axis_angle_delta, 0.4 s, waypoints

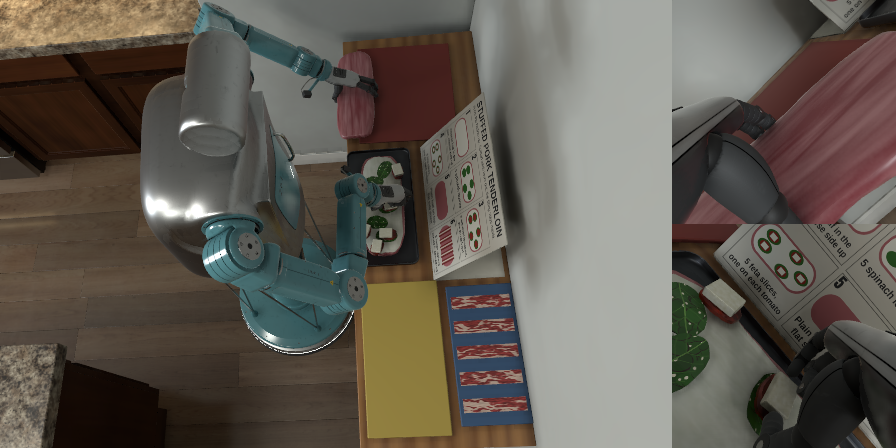R 380 21 895, 0 0 -100, 99 11 0, 27, tips 16 18 107, 17 76 108, 6 44 73. L 332 430 862, 27 -6 -96, -95 16 -28, 96, tips 16 21 118, 22 -111 121, 2 -106 122. Base. Camera 288 -636 2367, -4 39 -92, 99 -11 -9

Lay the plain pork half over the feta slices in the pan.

right position: -0.9 -2.0 1.8; rotation: 0.01 -0.01 -1.00 3.9; gripper: 2.7; thumb: 0.0 0.0 0.0; index: 0.0 0.0 0.0; middle: 0.0 0.0 0.0
left position: 0.0 0.0 0.2; rotation: 0.93 0.36 0.04 0.1; thumb: -0.2 -0.5 0.1; index: 0.0 0.3 0.1; middle: 0.0 1.3 0.1
base: 0.0 0.0 0.0
